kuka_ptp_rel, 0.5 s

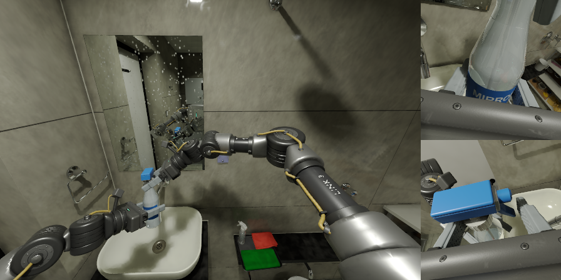R joints 105 24 -106 83 -20 30 -79, 637 12 1292, 9 85 -52, 96 -21 -16, 77. L joints 57 30 -57 106 -34 -18 -102, 612 -1 1198, 49 -82 -29, -83 -54 12, 56. Torso joints 889. Base. Head -22 20. Camera 136 -37 1626, 87 -35 -34, -37 -93 0

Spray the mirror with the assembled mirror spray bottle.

R: PTP_REL {A1 1.67, A2 10.20, A3 0.55, A4 15.28, A5 -1.42, A6 -14.09, A7 6.18}
R: GRIP(45.9)
L: PTP_REL {A1 2.50, A2 -4.71, A3 -2.02, A4 -4.53, A5 -2.93, A6 8.28, A7 -2.55}
L: GRIP(47.6)
